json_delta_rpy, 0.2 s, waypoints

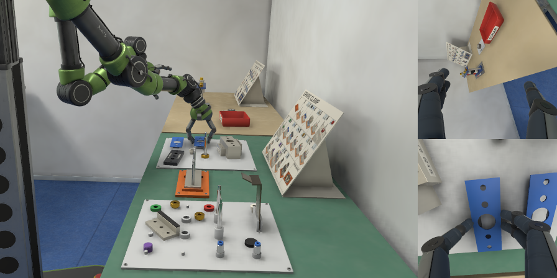R 581 180 829, -1 0 -100, -97 26 1, 46, tips 0 -33 145, 12 30 147, -12 30 147. L 468 491 1025, 71 50 -50, -41 -28 -87, 126, tips 0 75 145, 12 -74 147, -12 -74 147. Base. Camera 188 -1301 1282, 27 92 -28, 96 -27 4

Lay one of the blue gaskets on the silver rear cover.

{"right": {"position": {"x": -1.6, "y": -4.6, "z": 53.2}, "rotation": {"roll": 0.0, "pitch": 0.1, "yaw": 0.0}, "grip": 0.25, "thumb": {"thumb_x": 0.0, "thumb_y": 8.7, "thumb_z": -1.7}, "index": {"index_x": 0.0, "index_y": -6.8, "index_z": -1.1}, "middle": {"middle_x": 0.0, "middle_y": -6.8, "middle_z": -1.1}}, "left": {"position": {"x": -0.5, "y": -0.1, "z": 0.4}, "rotation": {"roll": 0.1, "pitch": 0.0, "yaw": 0.0}}}
